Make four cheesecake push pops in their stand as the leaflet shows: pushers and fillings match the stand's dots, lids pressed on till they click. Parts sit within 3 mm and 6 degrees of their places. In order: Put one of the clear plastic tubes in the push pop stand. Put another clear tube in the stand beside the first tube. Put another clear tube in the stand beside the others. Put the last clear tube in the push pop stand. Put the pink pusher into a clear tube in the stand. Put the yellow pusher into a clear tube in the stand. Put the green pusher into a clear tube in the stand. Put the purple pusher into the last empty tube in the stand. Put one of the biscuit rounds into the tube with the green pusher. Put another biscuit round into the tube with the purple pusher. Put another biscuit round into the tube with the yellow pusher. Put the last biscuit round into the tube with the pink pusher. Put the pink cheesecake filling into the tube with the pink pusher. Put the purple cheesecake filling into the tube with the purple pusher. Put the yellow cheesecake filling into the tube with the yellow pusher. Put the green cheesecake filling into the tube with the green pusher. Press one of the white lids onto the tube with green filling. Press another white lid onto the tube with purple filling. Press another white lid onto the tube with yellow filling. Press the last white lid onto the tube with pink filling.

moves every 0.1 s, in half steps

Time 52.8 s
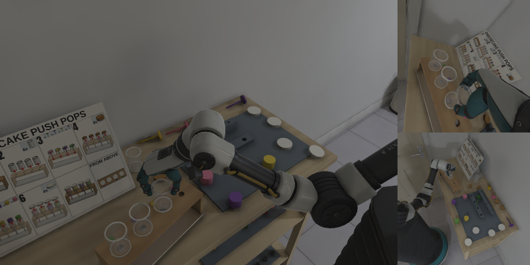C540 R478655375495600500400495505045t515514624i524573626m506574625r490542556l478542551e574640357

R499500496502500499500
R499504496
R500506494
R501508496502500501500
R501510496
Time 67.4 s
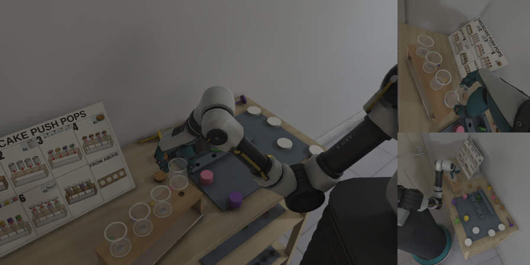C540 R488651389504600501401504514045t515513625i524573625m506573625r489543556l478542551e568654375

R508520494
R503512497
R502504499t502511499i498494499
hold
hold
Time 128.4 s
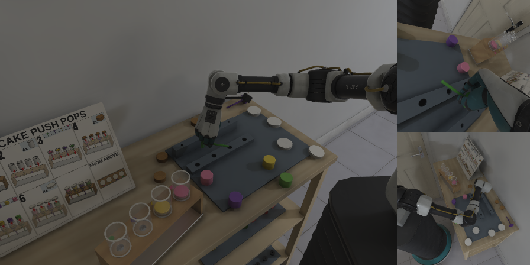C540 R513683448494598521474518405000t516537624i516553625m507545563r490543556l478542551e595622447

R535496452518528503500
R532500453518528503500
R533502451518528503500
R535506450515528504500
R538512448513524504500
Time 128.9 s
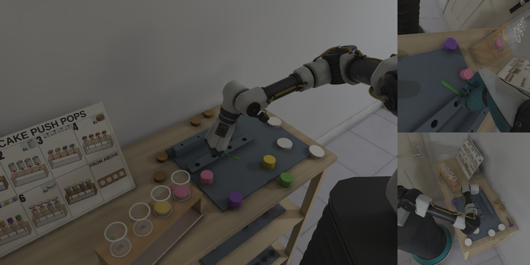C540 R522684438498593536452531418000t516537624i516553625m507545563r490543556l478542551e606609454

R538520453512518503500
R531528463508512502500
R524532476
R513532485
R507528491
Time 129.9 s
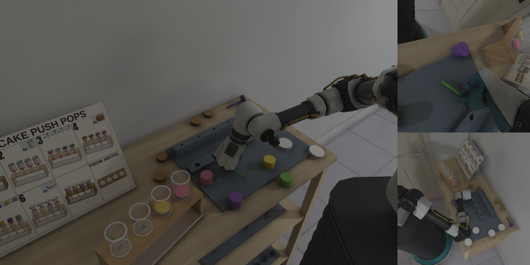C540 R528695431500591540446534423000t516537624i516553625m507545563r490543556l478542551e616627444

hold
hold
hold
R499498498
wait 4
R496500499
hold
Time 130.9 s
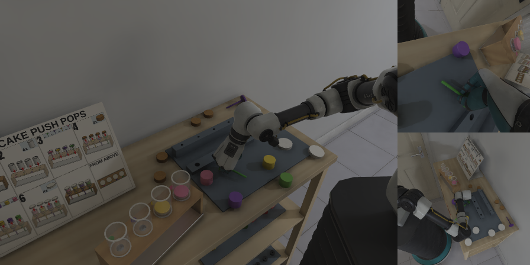C540 R528695431500591540446534423000t516537624i516553625m507545563r490543556l478542551e616628444

hold
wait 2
R499500498
hold
R501500498
hold
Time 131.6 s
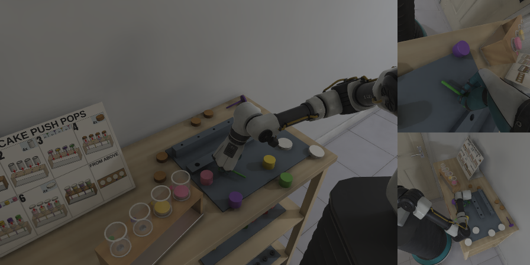C540 R528696431500591540446534423000t516537624i516553625m507545563r490543556l478542551e616629443

hold
R499498498
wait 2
Rt501505499i501496499
Rt500499500i500499500
Rt500498500i500502500
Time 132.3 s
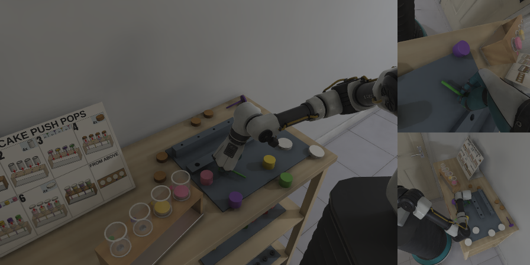C540 R528696431500591540446534423000t515536624i516554626m507545563r490543556l478542551e616629443

Rt500496500i499504500
hold
Ri499505500m500500501r500499501l500500501
Rt500501500m500499505r500498504
Rt500501500m500499504l501498505
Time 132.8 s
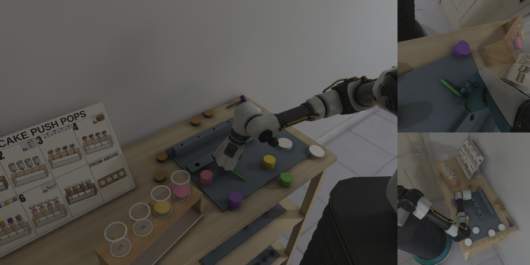C540 R528696431500591540446534423004t515533624i516560626m507544566r490541558l478541552e616629443

Rm500499507r500499506l500499503
Rt500499500r500499505l501498504
Rm500500505r500499504l501498503
Rr500500502l501499503
Rm500500502r500500502
hold
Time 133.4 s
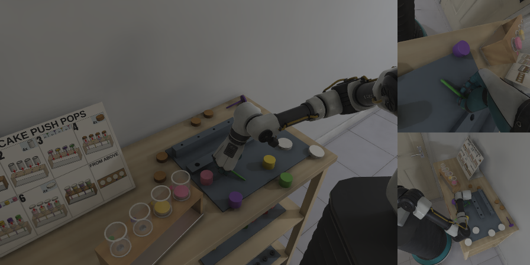C540 R528696431500591540446534423005t515532624i515561626m507543573r490540565l479539558e616629443

R499492496l500500501
R499484496
R499478498497500497500
R496474499495500496500
R495474503489502495500
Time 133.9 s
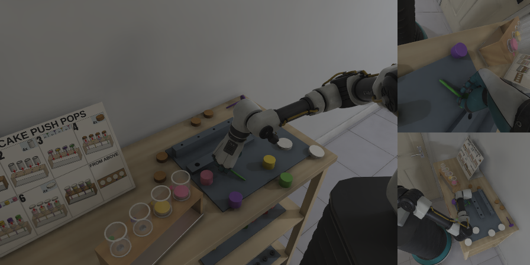C540 R528693431500592539446533422005t515532624i515561626m507543574r490540566l479539559e614623447

R495476503486504492500
R495480505484504491500
R493480502486504492500
R495482503488502492500
R495482503489502495500
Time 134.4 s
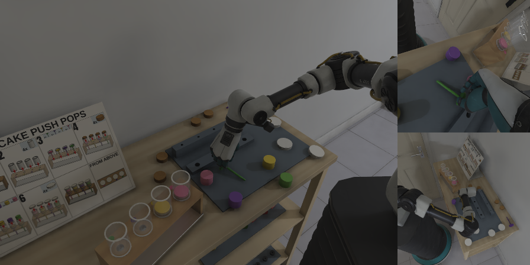C540 R527688432508596528446527420005t515532624i515561626m507543574r490540566l479539559e609612453

R497486503491502495500
R497490503493502496500
R498492501
hold
R499494498
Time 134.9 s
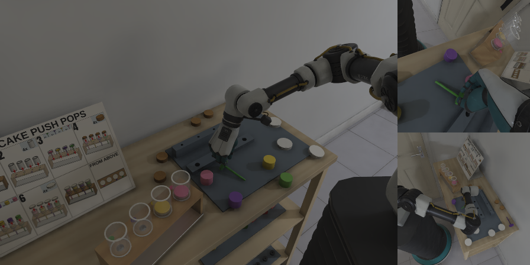C540 R526686433510597523446524419005t515532624i515561626m507543574r490540566l479539559e607607455

hold
hold
R499498498
hold
hold
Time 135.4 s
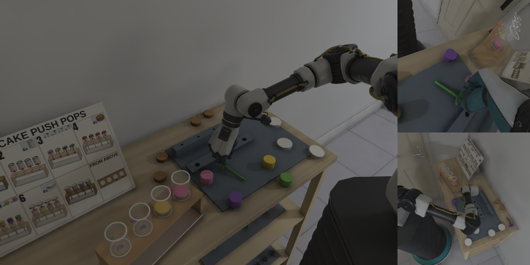C540 R526686432510597523446524419005t515532624i515561626m507543574r490540566l479539559e607608454

hold
R498496499498500499500t500489500i500512500
R497496503494500498500t500479500i500522500
R494498507493502496500
R492498506489504495500
R493500504488504492500
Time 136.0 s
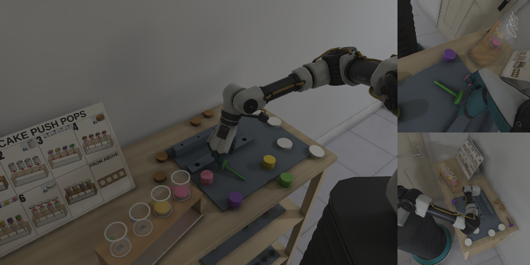C540 R525686433512598518446521419035t515513624i515582626m507543574r490540566l479539559e606610453

R492500506486504492500
R492502506482504491500
R491504508478504490500
R494508507476504489500
R494510507475506487500
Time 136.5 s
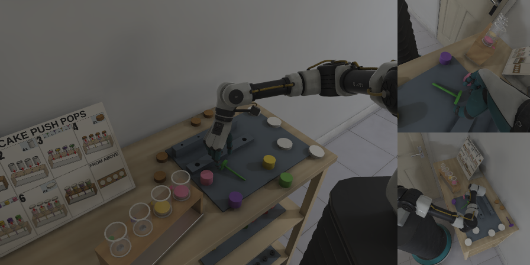C540 R524687435520598501444512418037t515511624i515583626m507543574r490540566l479539559e602619449

R495510505477506487500
R495510503478504490500
R498510501480504490500
R498508501484504491500
R500512500487502494500
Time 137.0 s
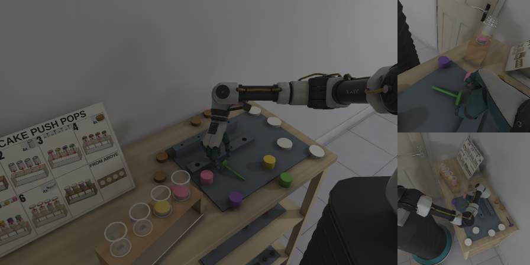C540 R523690436529594482441502419037t515511624i515583626m507543574r490540566l479539559e595627444

R501514498493502496500
R503516497
R503512497
R503508497500500500500
hold
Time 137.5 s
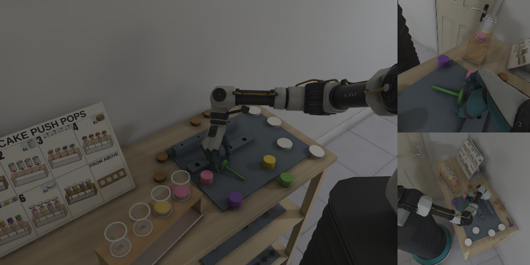C540 R523694435530593478441500419037t515511624i515583626m507543574r490540566l479539559e593630441

R501500498
hold
hold
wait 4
R502496499
hold
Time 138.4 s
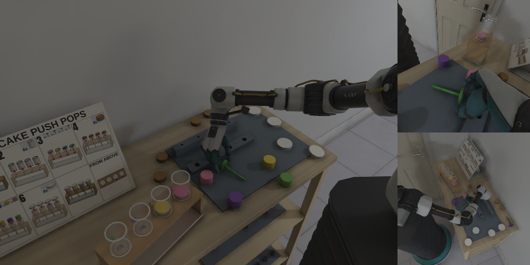C540 R523695435530593478441500419037t515511624i515583626m507543574r490540566l479539559e593630441

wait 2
Rt500506500i500496500
hold
Rt500505500i500495500
Rt500504500i500495500
Ri500495500
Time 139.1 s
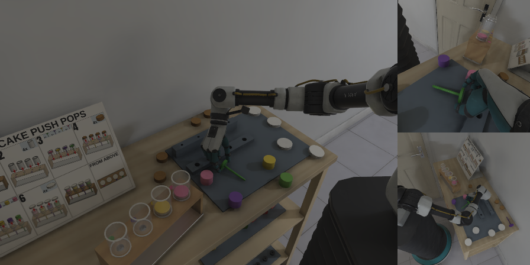C540 R523695435530593478441500419028t515518624i515577626m507543574r490540566l479539559e593630441

Rt500503500i500494500
Rt500504500i500494500
Rt500501500i500498500
Rt500506499i500494499m500500499r500500499l500501499
Rt500510498i501490497m500500497r500500497l500500497
Rl501500497
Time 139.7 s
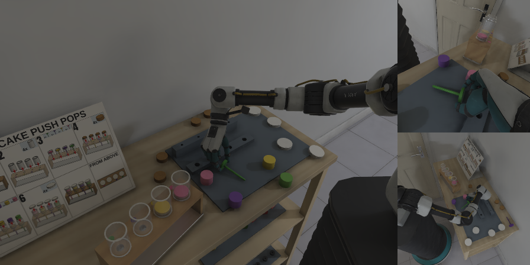C540 R523695435530593478441500419023t515520624i515572625m507543572r490540564l479539557e593630441

Rt500512498i501489498m500500497r500500497l501501497
Rm500500497r500500497l501501498
Rm500500497r500500497l500500498
Rt501511498m500500497r500500497l500500498
R501494496
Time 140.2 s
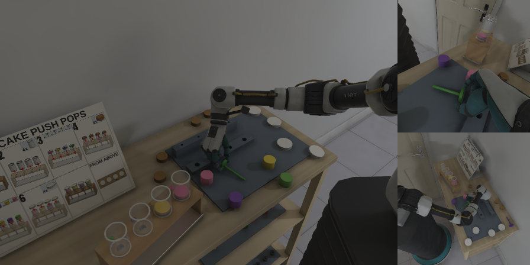C540 R523695435530593478441500419023t515520624i515572625m507543567r490540559l479540554e593630441

R501488498m500500497r500501497l500501498
R501480498
R500468500
R500456500m500501498r500501499l500501499
R497442497
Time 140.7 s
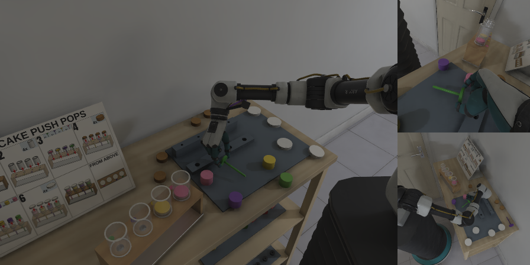C540 R523688436530593478441500419023t515520624i515572625m507544564r490541557l479541551e594627444

R493432496499502502500
R488422490m500501499r499501499
R485414487499500502500
R479404477499496504500
R472400467500492506500
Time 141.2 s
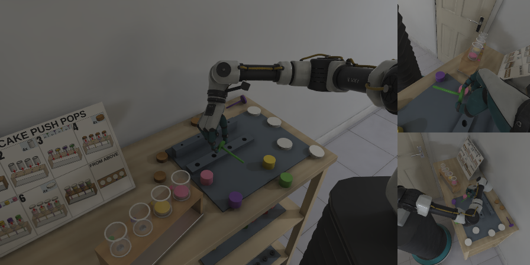C540 R519668433528594479442499419024t515520624i515572625m507545563r490542556l478541551e595615451

R463406454501488513500
R452412443501484519500
R448418435501480525500
R446420433502478530500
R446424435503480532500
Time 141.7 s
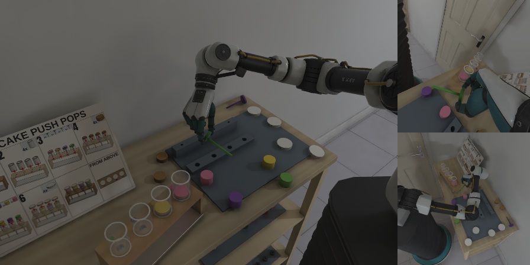C540 R507648419513598484456491411024t515520624i515572625m507545563r490542556l478541551e588615449

R443430436505480535500
R442440434506480537500
R441450431506482537500
R441460431506484537500
R439468431506484539500
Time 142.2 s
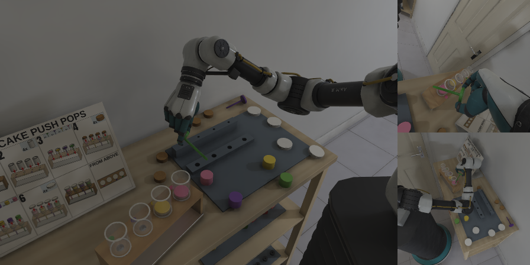C540 R491636404484598489474485405024t515520624i515572625m507545563r490542556l478541551e574625438

R437472428507484541500
R438476426507486541500
R441478423507488541500
R444482420507490541500
R445486416507490541500
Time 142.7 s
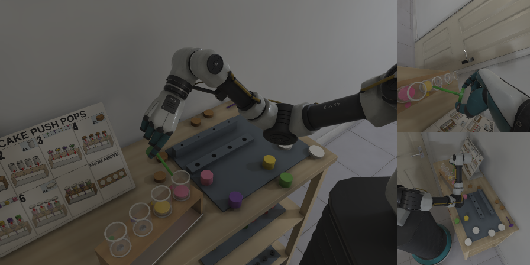C540 R474631386453588491490485402024t515520624i515572625m507545563r490542556l478541551e561636418

R446490412507490541500
R452488405509492540500
R456482398511494541500
R464478394513494541500
R467480395513494541500
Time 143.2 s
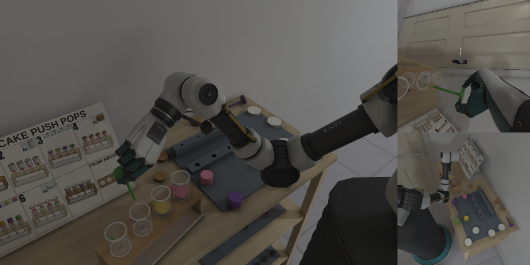C540 R461627363427568494501492400024t515520624i515572625m507545563r490542556l478541551e554643387

R475490399513496535500
R480508409511498528500
R486540438508500517500
R492568471
R496576493
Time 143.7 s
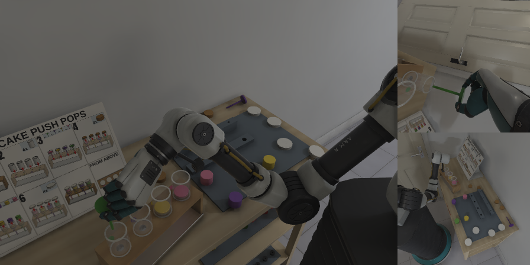C540 R456635347417555497503499400024t515520624i515572625m507545563r490542556l478541551e558646364

R501568498
R502552499
R505540497
R505528495
R503520497
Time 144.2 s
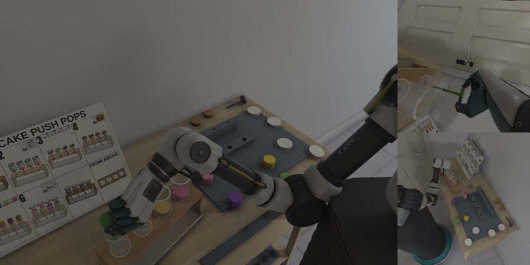C540 R456647347417555497503499400024t515520624i515572625m507545563r490542556l478541551e563650364

R503510497
hold
R502498499
R502498499
hold
hold
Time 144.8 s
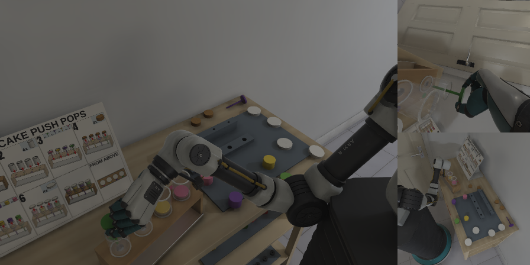C540 R456648347417555497503499400024t515520624i515572625m507545563r490542556l478541551e564651364

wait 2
R505500497
R507502498501500498500
R507506498
R504508499501500498500
R502510499
